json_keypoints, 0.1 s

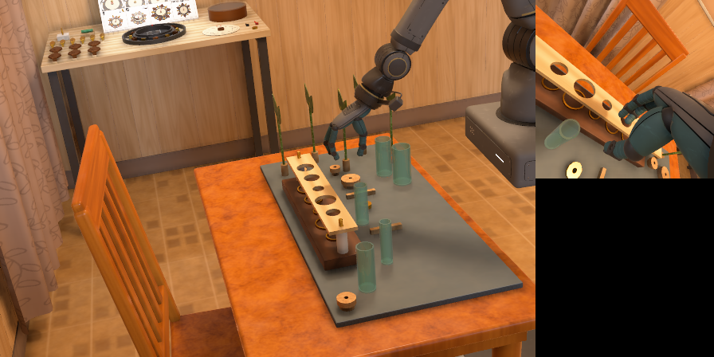R 472 7 166, 0 0 -100, 100 -8 0, 38, tips 12 14 104, 18 65 105, 3 65 105. Base. Camera 752 1483 845, -6 -90 -43, -99 12 -11
{"arm": {"points": [471.3, 6.6, 285.9, 442.8, 9.6, 165.8, 501.0, 4.8, 166.0], "thumb": [12.3, 13.8, 104.3], "index": [17.8, 64.8, 105.5], "middle": [3.3, 64.7, 105.2]}, "base": [0.0, 0.0, 0.000]}

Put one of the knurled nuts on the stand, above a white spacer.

{"arm": {"points": [471.2, 6.7, 284.8, 441.5, 8.9, 164.7, 501.7, 4.3, 164.9], "thumb": [12.4, 12.7, 104.3], "index": [17.7, 65.5, 105.4], "middle": [3.3, 65.4, 105.2]}, "base": [0.2, 0.1, 0.000]}
